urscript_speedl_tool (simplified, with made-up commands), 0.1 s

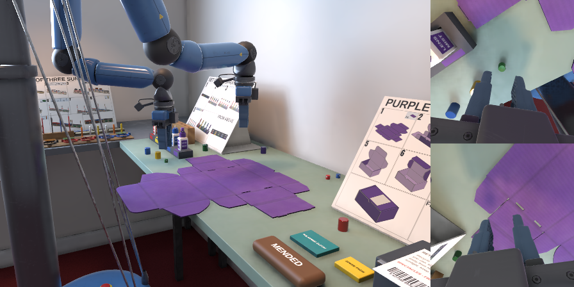R 93 220 1169, 0 100 0, -14 0 -99, 30. L -174 302 1205, 0 100 0, -28 0 -96, 30. Base. Camera 366, 0 24 97, 100 1 0

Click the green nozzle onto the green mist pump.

right: speedl(in_tool([0.000, 0.000, 0.000, 0.00, 0.00, 0.00]), a=5)
right: rq_move(174)
left: speedl(in_tool([0.000, -0.002, 0.143, 0.00, 0.00, 0.00]), a=5)
left: rq_move(174)
set_base([0.000, 0.000, 0.00])
